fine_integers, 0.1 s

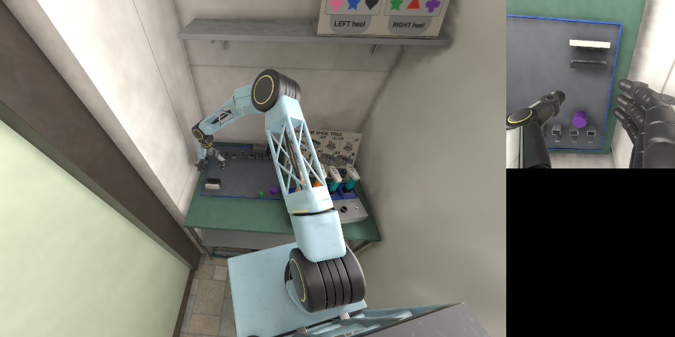R 763 270 112, 0 1 -100, 27 96 1, 91, tips 0 -58 176, 30 56 178, 0 56 178, -30 56 178. Base. Camera 15 187 952, 62 -14 -77, -22 -98 0
76300,27016,11169,-4286,-31079,-167,9115,0,-5828,17594,3034,5598,17840,0,5616,17825,-3034,5616,17823,0,0,0

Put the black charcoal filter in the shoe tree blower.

76653,27744,8750,-4296,-31163,-299,9152,0,-5872,17593,3034,5560,17838,0,5650,17825,-3034,5649,17824,-3,-8,-1
